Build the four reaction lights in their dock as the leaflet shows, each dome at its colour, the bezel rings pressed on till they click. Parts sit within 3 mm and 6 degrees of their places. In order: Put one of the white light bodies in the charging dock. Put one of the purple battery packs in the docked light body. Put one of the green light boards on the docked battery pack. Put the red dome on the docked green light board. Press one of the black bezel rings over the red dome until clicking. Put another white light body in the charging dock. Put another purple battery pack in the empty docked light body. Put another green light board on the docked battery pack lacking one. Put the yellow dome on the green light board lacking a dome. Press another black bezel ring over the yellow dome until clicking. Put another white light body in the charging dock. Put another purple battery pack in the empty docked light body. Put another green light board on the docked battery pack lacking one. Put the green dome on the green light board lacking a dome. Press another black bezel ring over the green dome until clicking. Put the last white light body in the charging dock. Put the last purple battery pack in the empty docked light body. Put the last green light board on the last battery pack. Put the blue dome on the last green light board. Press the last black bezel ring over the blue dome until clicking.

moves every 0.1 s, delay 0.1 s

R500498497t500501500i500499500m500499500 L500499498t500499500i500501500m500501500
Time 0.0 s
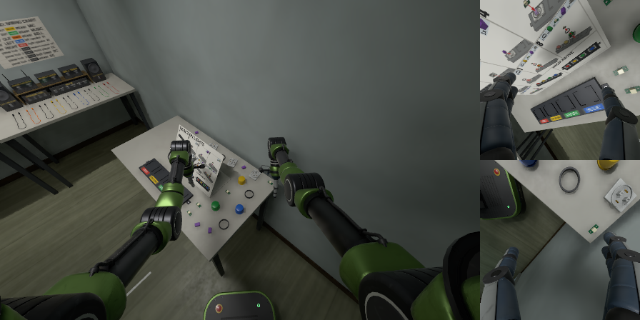C549 R544703387500600500494500600126t500425646i512574647m488574647e549616323 L434695400497588548505548412126t500575645i512426647m488426647e440633302

R500498497500494500500t500505500i500495500m500495500 L500499498500508500500t500495500i500505500m500505500
R500498497500486500500t500506500i500495500m500495500 L499499497499521500500t500494500i500506500m500506500
R500498497500473500500t500507500i500495500m500495500 L498498497495536501500t500488500i500512500m500512500
R500498497500460500500t500509503i500494502m500494502 L497497497490548503500t500496501i500503501m500503501
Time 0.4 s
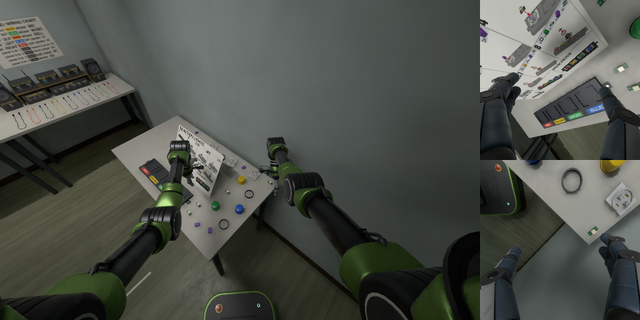C549 R544703387500600500485500599121t500431646i512568647m488568647e548616323 L434695400503588547494547412120t500569646i512432647m488432647e439633302

R500499496500451500500t500503500i500497500m500497500 L497496497487554505500t500487503i500509502m500509502
R500498496500446500500t500508499i500490499m500490499 L498496496486556507500t500495499i500506499m500506499
R491499492500444499500t500507498 L499495496487555509500t500492499i500509499m500509499
R476498485500443499500t500509499i500491499m500491499 L501495496489553511500t500494498i500508499m500508499
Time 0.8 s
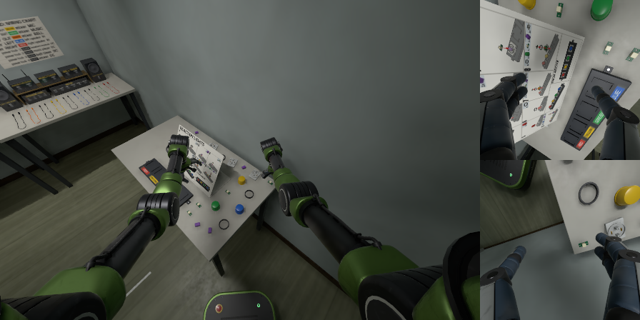C549 R544703387499600500437500578103t500439646i512560647m488560647e545622318 L433695399521594528443534426099t500558647i512442648m488442648e439625310

R455499475500443499500t500511500i500489500m500489500 L501496496491551512500t500490499i500510499m500510499
R437499466500443499500t500503500i500498500m500498500 L501496497493549513500t500490500i500511500m500511500
R425498461501443499500t500511500i500491500m500491500 L501497498495547514500t500488500i500512500m500512500
R422497460500443500500t500503500i500496500m500496500 L502498499497546514500t500494500i500504500m500504500
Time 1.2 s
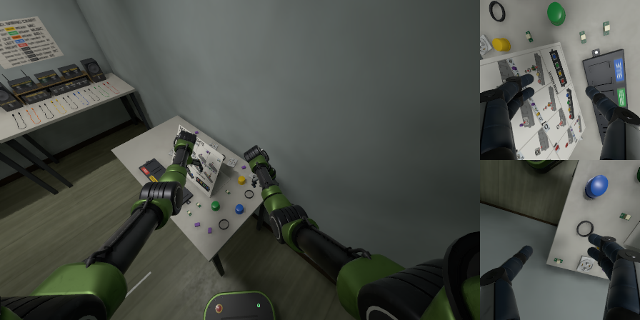C549 R529703380500600500403500525085t500448646i512551647m488551647e538636303 L433694399518598506408519467077t500548646i512454647m488454647e441618315

R431497465500444500500t500504500i500495500m500495500 L502499500499546514500t500484498i500512499m500512499
R445498473500444500500t500508499i500494500m500494500 L502499501501545513500t500498500i500502500m500502500
R464499482500444500500t500518498i500487499m500487499 L502500502502544510500t500487498i500511499m500511499
R480500490500443500500t500505500i500495500m500495500 L502501502502543507500t500504500i500499500m500499500
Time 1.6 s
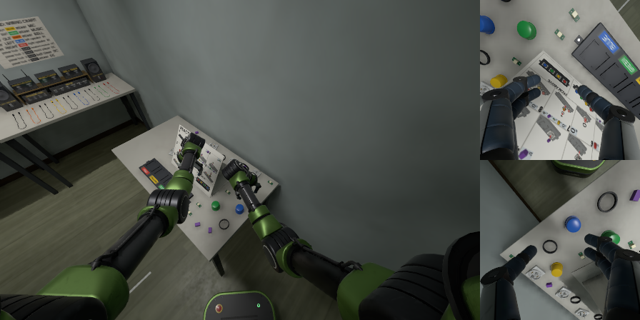C549 R508702370500600500407500462069t500458645i512544647m488544647e533644288 L434694399505600499402505517057t500537645i512462646m488462646e446623312

R492500496500449500500t500493500i500504500m500504500 L501502502502539504500i500498500m500498500
R498500498501457500500 L501502502501532502500t500507501
R500499499501471500500t500493500 L500501501501522501500
R501499499501483501500 L500500501501512500500
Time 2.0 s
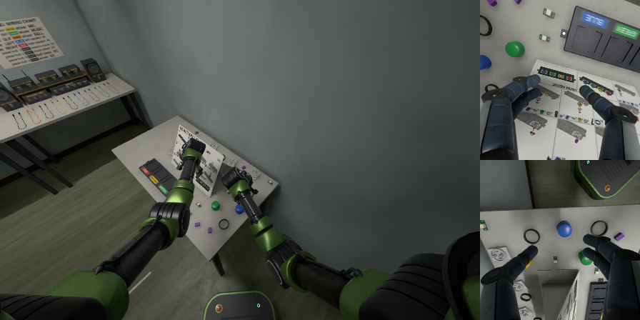C549 R504702368501600500441500419071t500456645i512544647m488544647e535649279 L434695401500600499417500555061t500540645i512462646m488462646e446630305

hold
R501500500
R501500499500500500500
hold
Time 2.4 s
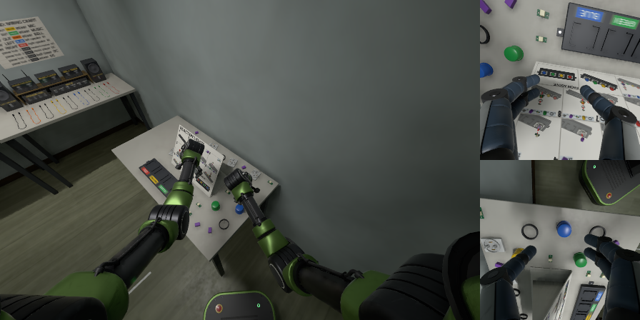C549 R504702369500600500449500414074t500454645i512545646m488545646e537650277 L434695401500600500421500561062t500540645i512461646m488461646e446632304

hold
R500499499
R500499498 L501498497
hold
R501499497 L501498497
R501499498
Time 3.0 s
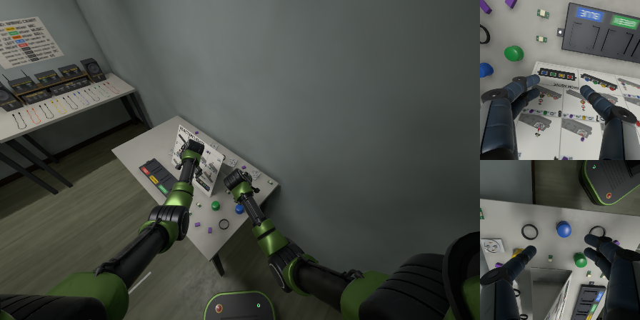C549 R504702368500600500449500414074t500454645i512545646m488545646e537650277 L434695401500600500421500561062t500540645i512461646m488461646e446632303

hold
hold
hold
B500504500
B499511500
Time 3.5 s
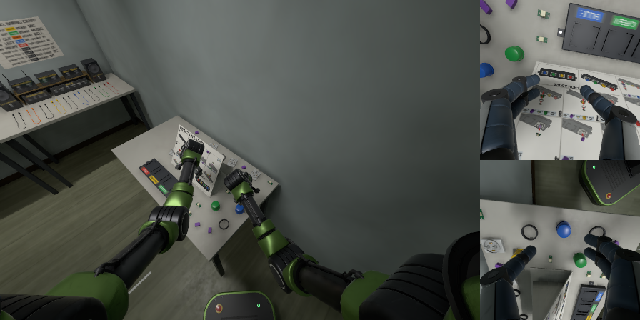C549 R504702368500600500449500414074t500454645i512545646m488545646e537650277 L434695400500600500421500561062t500540645i512461646m488461646e446632303

B498518500
B497525500
B497533500
B496540500
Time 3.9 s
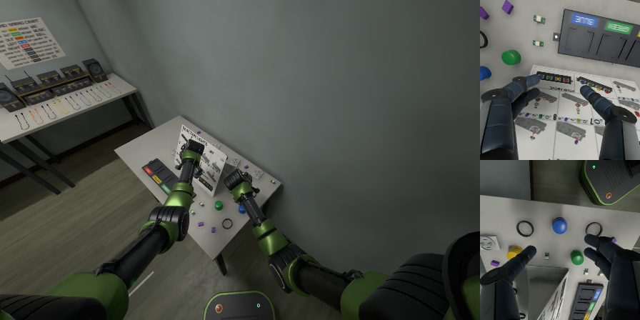C549 R503702368500600500449500414074t500454645i512545646m488545646e535650277 L433695400499600500421499561062t500540645i512461646m488461646e444632302

B495545500
B495550499
B495555499
B494558500
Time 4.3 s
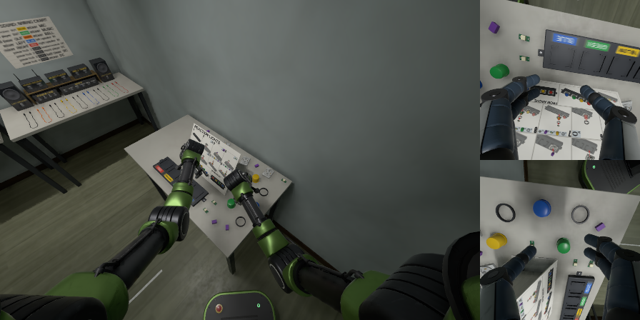C549 R504702368500600500449500414074t500454645i512545646m488545646e534650276 L434695400500600500421500561062t500540645i512461646m488461646e443632302

B494561500
B494563500
B494565500
B493565500
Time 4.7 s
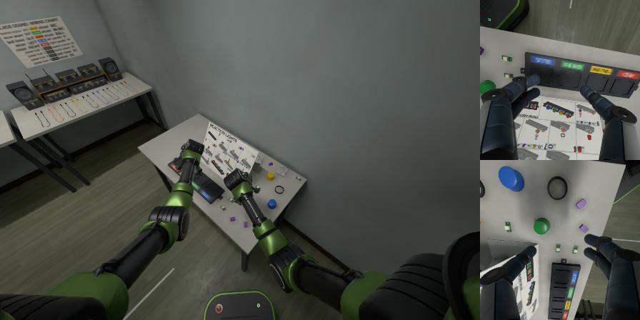C549 R504702368500600500449500414074t500454645i512545646m488545646e537650277 L434695400500600500421500561062t500540645i512461646m488461646e445632303

B493565499
B494563499
B494560500
B494557500
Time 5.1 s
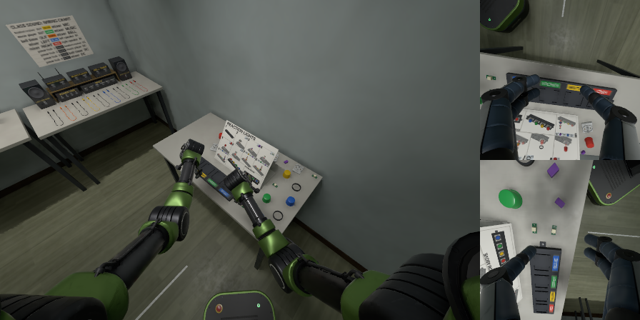C549 R504702368500600500449500414074t500454645i512545646m488545646e537650277 L434695401500600500421500561062t500540645i512461646m488461646e446632303

B495554500
R502499499 B496549500
B496543500
B496536499
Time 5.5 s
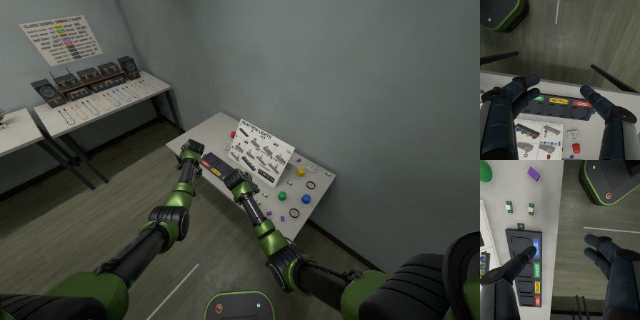C549 R505702368500600500449500414074t500454645i512545646m488545646e538650277 L434695401500600500421500561062t500540645i512461646m488461646e447632303

B497530499
B497523500
B498516500
B499508500
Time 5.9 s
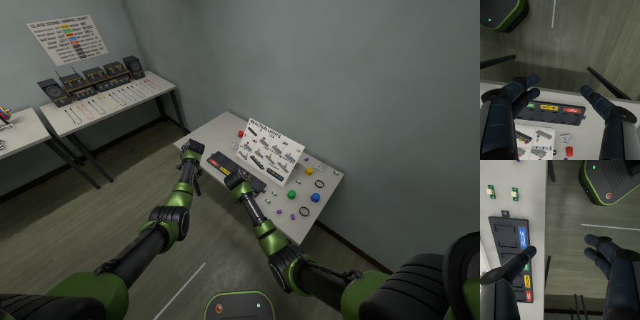C549 R505702368500600500449500414074t500454645i512545646m488545646e538650277 L435695401500600500421500561062t500540645i512461646m488461646e447632303

B501503500
B504501500
B507502498
B511504497
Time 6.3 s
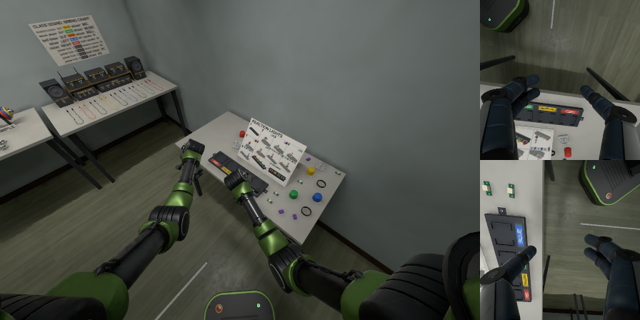C549 R504702369500600500449500414074t500454645i512545646m488545646e537650278 L434695401500600500421500561062t500540645i512461646m488461646e446632304

B515506497
B518508497
B521509495
L500499499 B525510494
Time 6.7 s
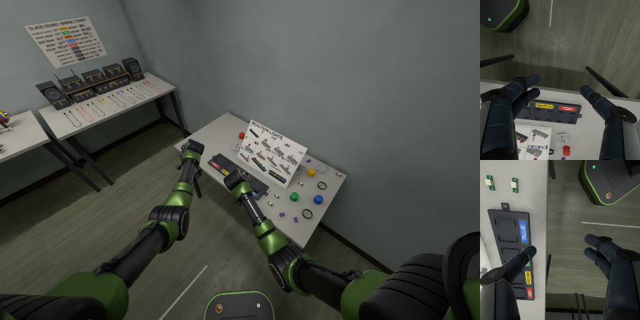C549 R504702369500600500449500414074t500454645i512545646m488545646e536650278 L434695401500600500421500561062t500540645i512461646m488461646e445632304

B529511494
B532512494
B534513493
B537514492
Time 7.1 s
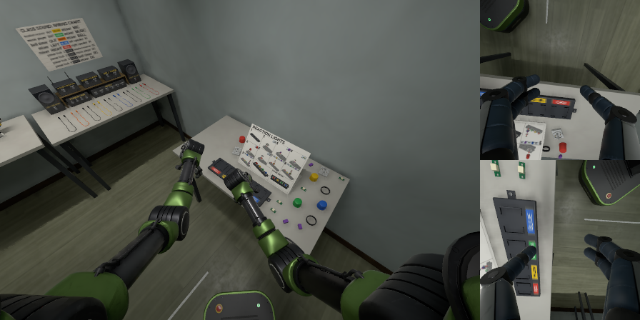C549 R504702369500600500449500414074t500454645i512545646m488545646e536650280 L434695401500600500421500561062t500540645i512461646m488461646e445632306

B540515491
B543517491
B545518490
B547518490
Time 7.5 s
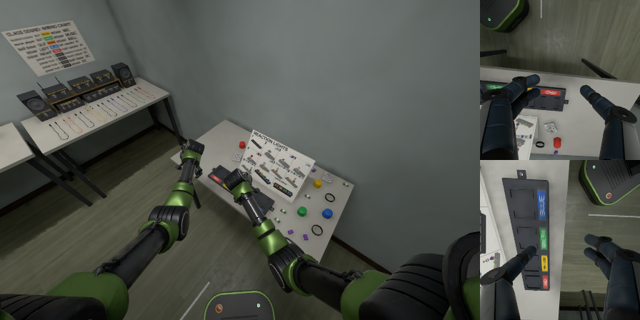C549 R504702369500600500449500414074t500454645i512545646m488545646e537650278 L434695401500600500421500561062t500540645i512461646m488461646e446632304

B549518489
B551519489
B552520489
B553521489
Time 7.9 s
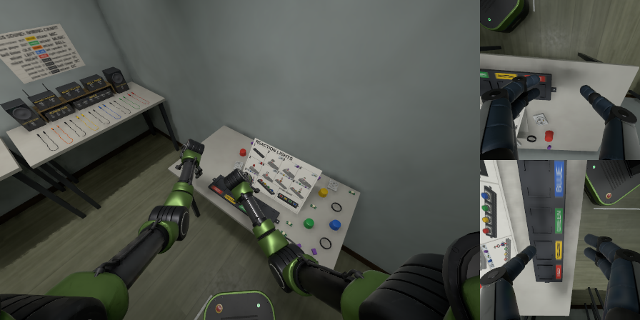C549 R504702368500600500449500414074t500454645i512545646m488545646e537650277 L434695401500600500421500561062t500540645i512461646m488461646e446632303

B555521488
B556521488
B556521488
B556521488
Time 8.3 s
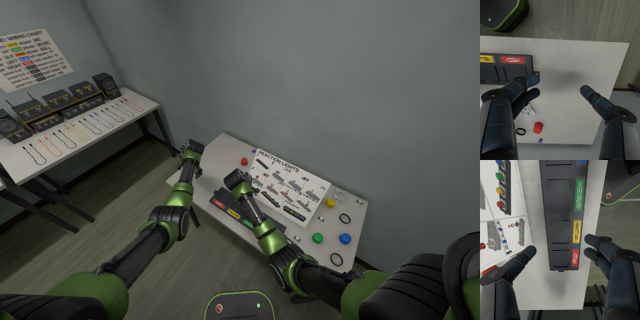C549 R504702368500600500449500414074t500454645i512545646m488545646e537650277 L434695401500600500421500561062t500540645i512461646m488461646e446632303

B556521488
B555521488
B555521488
B554521488
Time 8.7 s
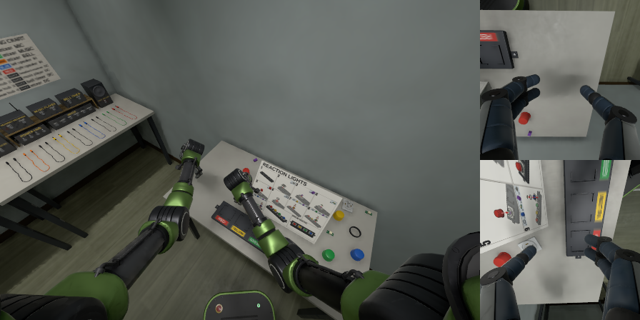C549 R504702368500600500449500414074t500454645i512545646m488545646e537650277 L434695400500600500421500561062t500540645i512461646m488461646e446632303

B553521489
B552520489
B551520489
B549519489
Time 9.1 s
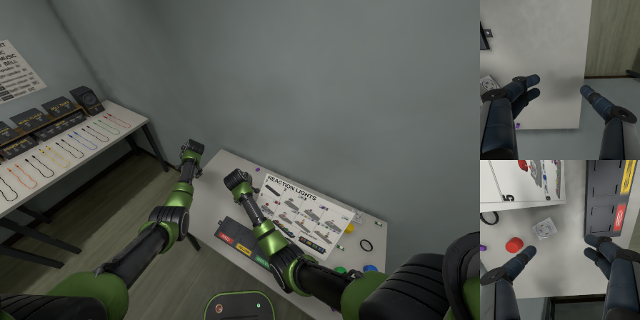C549 R504702368500600500449500414074t500454645i512545646m488545646e536650279 L434695400500600500421500561062t500540645i512461646m488461646e445632306

B547518490
B545517491
B543516491
B540515491
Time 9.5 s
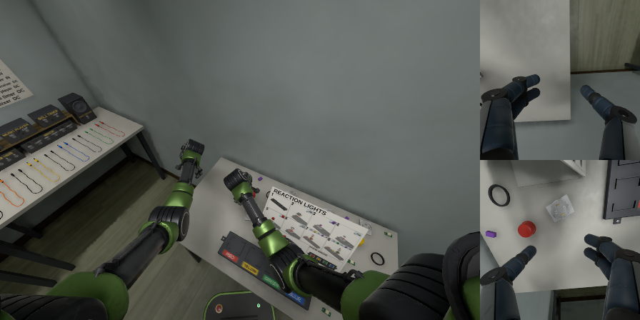C549 R504702368500600500449500414074t500454645i512545646m488545646e537650276 L434695400500600500421500561062t500540645i512461646m488461646e446632302

B537515492
B535514493
B532512493
B528511494
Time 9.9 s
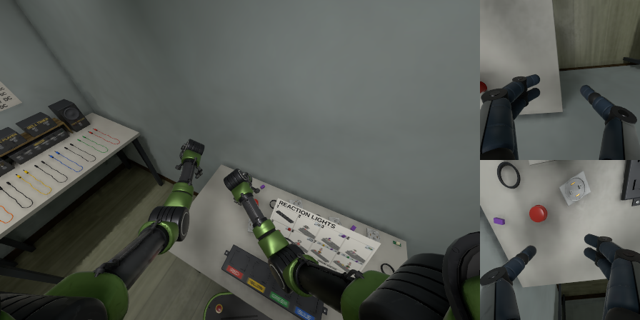C549 R504702368500600500449500414074t500454645i512545646m488545646e536650278 L434695400500600500421500561062t500540645i512461646m488461646e445632304

B525510495
B522508495
B518506496
B514506497
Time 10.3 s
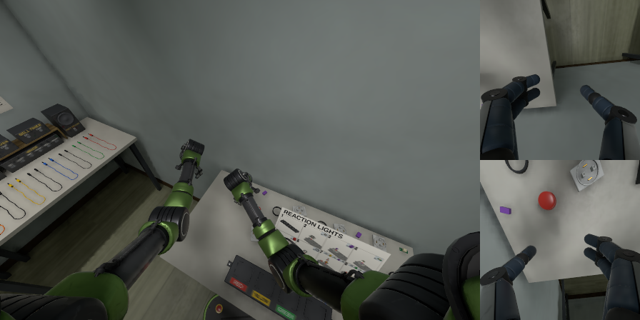C549 R504702368500600500449500414074t500454645i512545646m488545646e537650276 L434695400500600500421500561062t500540645i512461646m488461646e446632302

B510505498
B507503498
hold
hold
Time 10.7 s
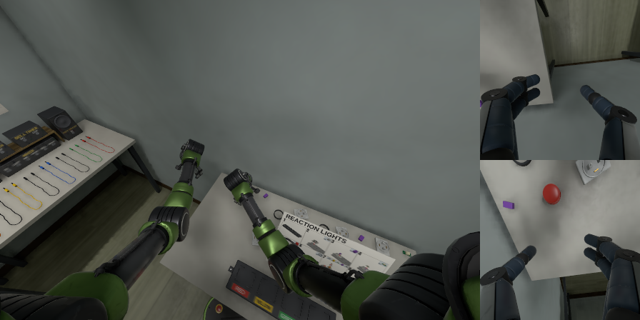C549 R504702368500600500449500414074t500454645i512545646m488545646e537650276 L434695400500600500421500561062t500540645i512461646m488461646e446632302

hold
hold
hold
hold
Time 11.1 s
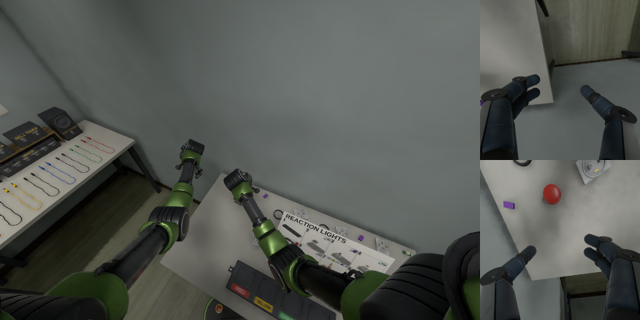C549 R504702368500600500449500414074t500454645i512545646m488545646e537650277 L434695401500600500421500561062t500540645i512461646m488461646e446632303

R500500493500507500500
R501500486500514500500
R502500475500524500500
R502502468500531500500
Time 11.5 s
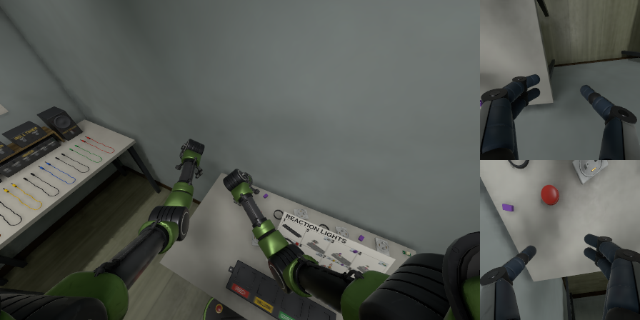C549 R504702366500600500444500417074t500454645i512545646m488545646e537650276 L434695400500600500421500561062t500540645i512461646m488461646e446632303

R503505464500536500500
R503509463500539500500
R504514463500540500500
R504520463500540499500
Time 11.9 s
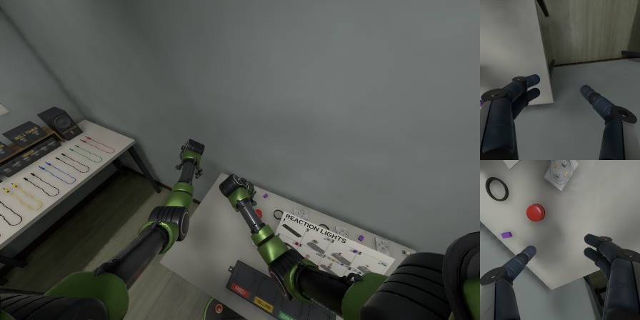C549 R505703358500600500421500439074t500454645i512545646m488545646e537652273 L434695401500600500421500561062t500540645i512461646m488461646e446632303

R504531463499540499500
R504544462499538500500
R509558463499532500500
R516564465500524500500
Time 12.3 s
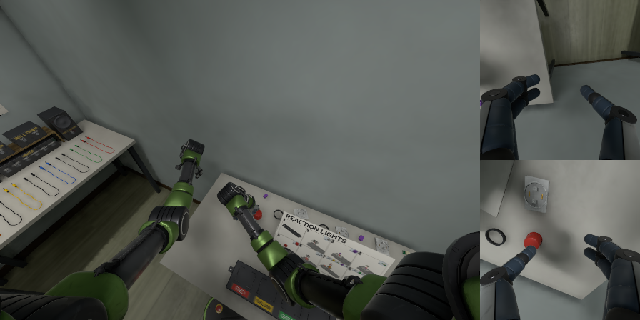C549 R506713345500600500401500484074t500454645i512545646m488545646e538653270 L434695401500600500421500561062t500540645i512461646m488461646e446632303

R529553465500515500500
R540536464
R540522468
R532514475
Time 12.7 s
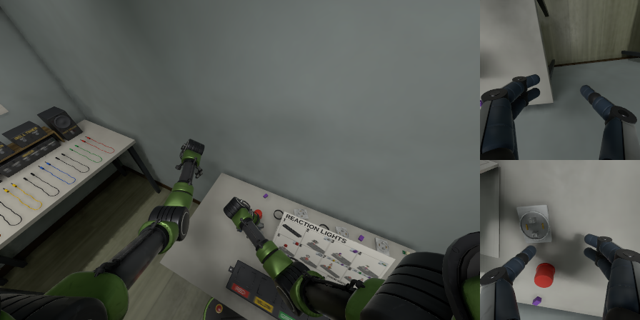C549 R514731333500600500400500506074t500454645i512545646m488545646e543655264 L434695400500600500421500561062t500540645i512461646m488461646e446632303

R519509485
hold
hold
hold
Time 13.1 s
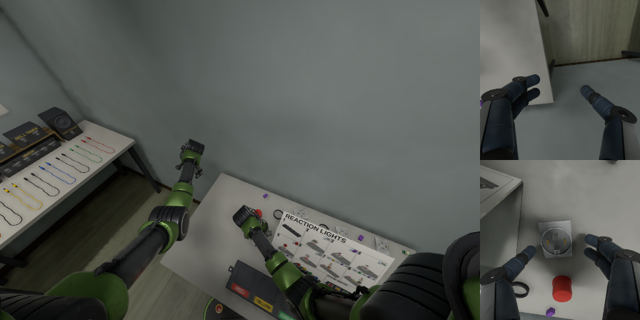C549 R521734328500600500400500506074t500454645i512545646m488545646e547656257 L434695401500600500421500561062t500540645i512461646m488461646e445632303

hold
hold
R503509499
R505519499
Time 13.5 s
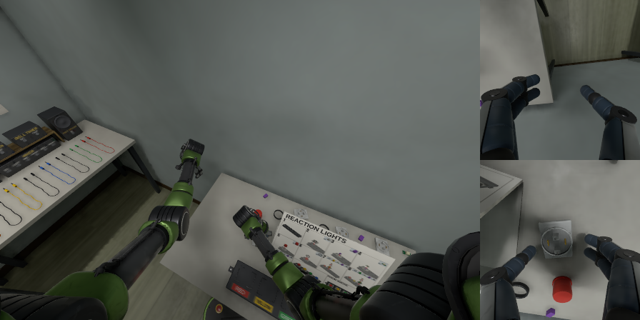C549 R522735327500600500400500506074t500454645i512545646m488545646e548656257 L434695401500600500421500561062t500540645i512461646m488461646e446632303

R505524499
R503522499t500505500i500496500m500496500
R502514499t500512500i500488500m500488500
Rt500504500i500497500m500497500
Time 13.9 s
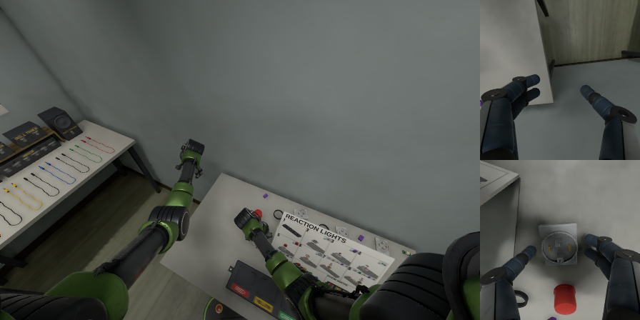C549 R523741328500600500400500506072t500455645i512544646m488544646e547656258 L434695401500600500421500561062t500540645i512461646m488461646e446632303

Rt500505500i500496500m500496500
Rt500510498i500491499m500492499
Rt500516497i500487498m500487498
R500500499499499499500t500515497i500487498m500487498
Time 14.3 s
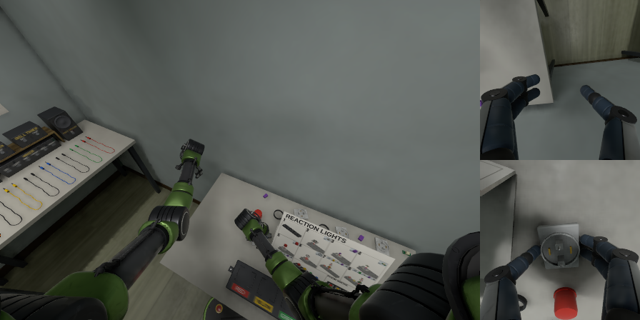C549 R523742328500600500400500506056t500464645i512537646m488537646e547656259 L434695401500600500421500561062t500540645i512461646m488461646e446632303

R498490498499498499500t500514497i500486498m500486498
R495480496500496499500
R488474492500491500500t500514497
R481475487500487500500
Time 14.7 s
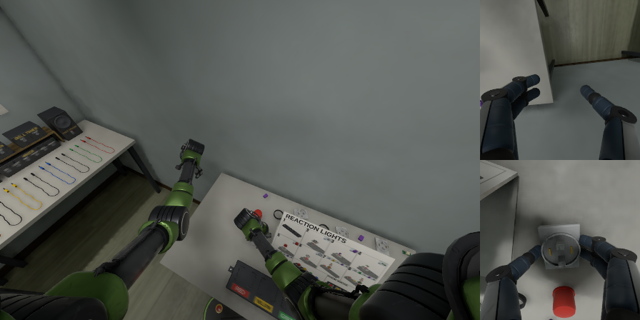C549 R522740327500600500400500505053t500466645i512536646m488536646e547656258 L434695401500600500421500561062t500540645i512461646m488461646e446632303

R476480483500482500500
R474485479500479500500
R472490474500475500500
R471494468500471500500
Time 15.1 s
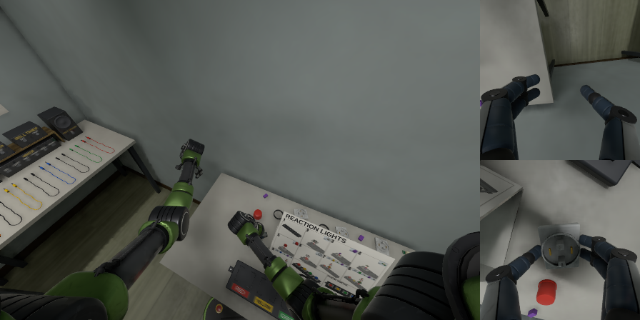C549 R517734324500600500400500490053t500466645i512536646m488536646e548657254 L434695401500600500421500561062t500540645i512461646m488461646e446632303

R472496459500466500500
R475498451500462501500
R482498445500460501500
R489499441500459501500
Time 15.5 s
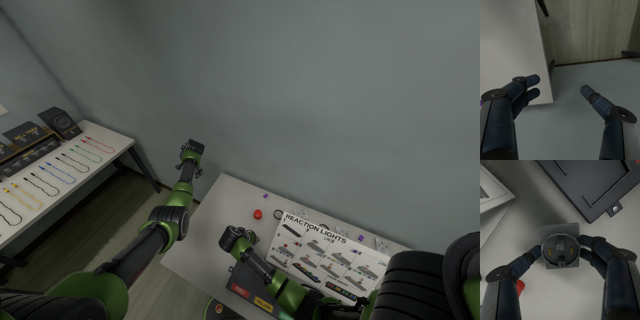C549 R506732311501600500412501453053t500466645i512536646m488536646e554657247 L434695401500600500421500561062t500540645i512461646m488461646e446632303

R498500439500460501500
R505501440499463501500
R508505451499471501500
R508509465499480500500
